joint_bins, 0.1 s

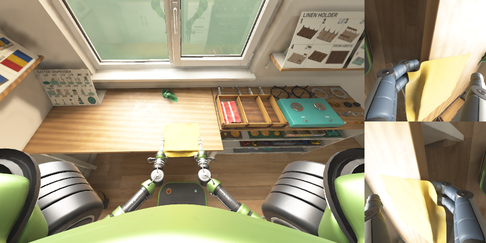R joints -42 -33 106 -87 -41 -77, 378 -117 788, 59 4 -81, -81 6 -58, 101, tips 0 -97 133, 12 22 147, -12 22 146. L joints -39 -34 107 -89 -38 -76, 375 127 789, 59 -5 -81, 81 6 58, 101, tips 0 97 133, 12 -21 146, -12 -21 147. Torso joints 654. Base. Head 0 58. Camera 99 0 1645, 53 0 -85, 0 -100 0

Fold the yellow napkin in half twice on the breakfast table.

129 128 130 130 128 125 206 128 128 128 128 128 128 128 128 128 128 128 130 131 128 125 204 128 128 128 128 128 128 128 128 128 128 128 128 128 128 128
